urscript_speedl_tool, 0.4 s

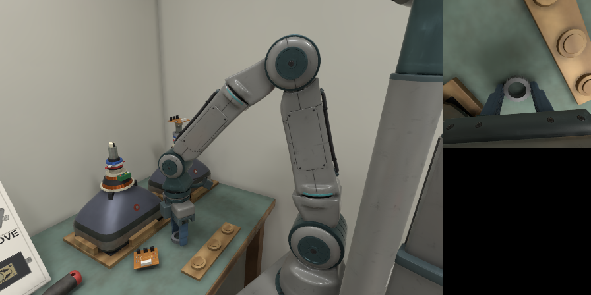R -110 472 584, 0 100 0, 53 0 -84, 45. Camera 1247, 1 33 94, 100 -2 0

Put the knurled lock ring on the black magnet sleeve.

speedl(in_tool([-0.001, 0.000, -0.068, 0.00, 0.00, -0.30]), a=5)
rq_move(170)
